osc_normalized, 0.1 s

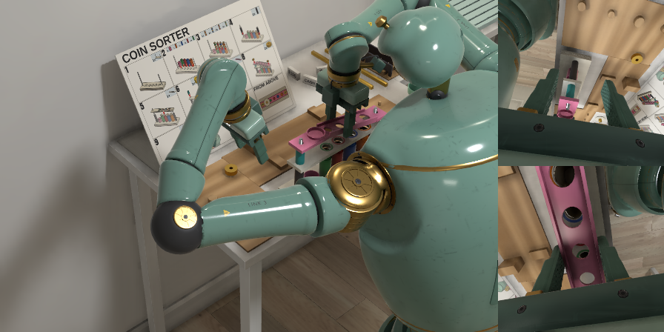R 370 4 149, 0 0 -100, -100 -1 0, 41. L 373 250 211, 1 -34 -94, 100 0 0, 55. Base. Camera -605 1068 1241, 59 -49 -64, -64 -77 0

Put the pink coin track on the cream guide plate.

[0.003, 0.001, -0.005, 0.000, 0.000, 0.000, -0.05, 0.000, 0.000, 0.000, 0.000, 0.000, 0.000, 0.00, 0.000, 0.000, 0.000]
